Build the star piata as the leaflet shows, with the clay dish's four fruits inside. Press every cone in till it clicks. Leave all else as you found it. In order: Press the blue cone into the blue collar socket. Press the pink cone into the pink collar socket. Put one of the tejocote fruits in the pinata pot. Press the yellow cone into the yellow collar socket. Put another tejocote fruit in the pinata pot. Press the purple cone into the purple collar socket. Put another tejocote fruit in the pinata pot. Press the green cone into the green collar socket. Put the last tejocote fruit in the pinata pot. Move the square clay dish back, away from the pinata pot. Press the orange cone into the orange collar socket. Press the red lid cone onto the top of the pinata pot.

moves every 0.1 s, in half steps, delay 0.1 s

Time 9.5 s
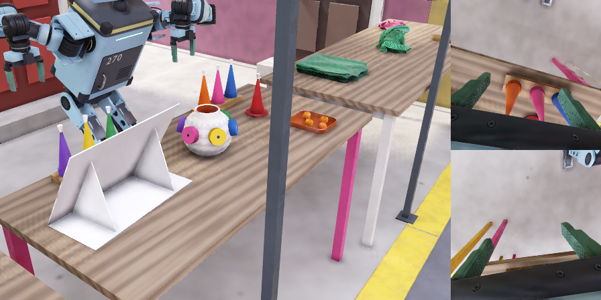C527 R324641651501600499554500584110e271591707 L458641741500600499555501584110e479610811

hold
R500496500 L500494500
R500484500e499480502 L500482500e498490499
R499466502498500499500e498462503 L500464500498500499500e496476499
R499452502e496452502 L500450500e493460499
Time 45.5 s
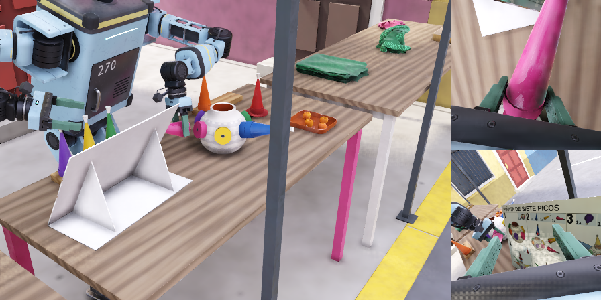C527 R406624546594526521515524404084e291581570 L465672617510597477446525580056e496613697

R575466529493492513500
R555474523494496509500
R536484515496498504500
R518492507497498503500
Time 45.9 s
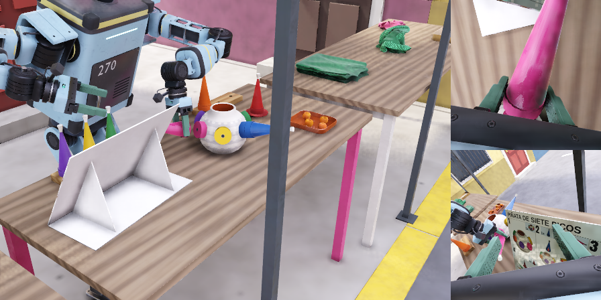C527 R422617552590535525518521404084e302573559 L465672617510597477446525580056e496613697

R507496501
hold
hold
L504502504
L511506508
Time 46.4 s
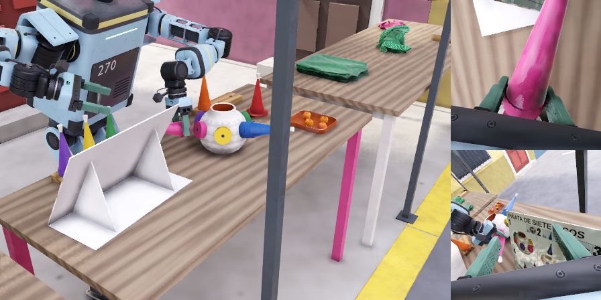C527 R423617552590536525518521404084e303572558 L465672617510597477446525580056e496613698

L519510512
L521512515500498500500
L520510514
L517506511
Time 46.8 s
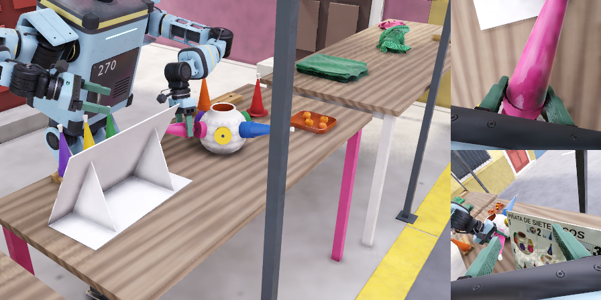C527 R423617552590536525518521404084e303572558 L469674619510597477445525580056e497614701

L517504511
L516504510
L517506511
L517508511
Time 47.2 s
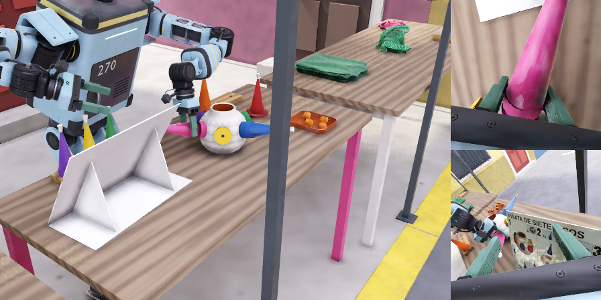C527 R422617552590536525518521404084e303572558 L473675622511597477445525580056e498614705

L513506510
L510506507
hold
hold
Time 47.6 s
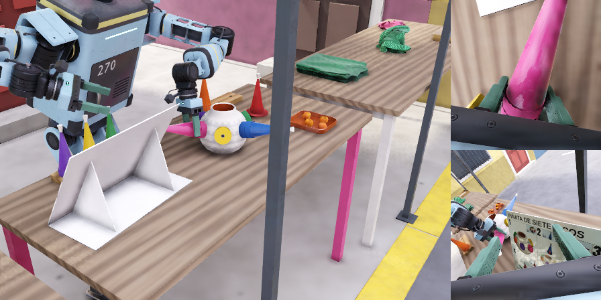C527 R422617552590536525518521404084e303572558 L474675623510597476446525580056e498614706

hold
L506506503
hold
L506506503501498501524
L504504501
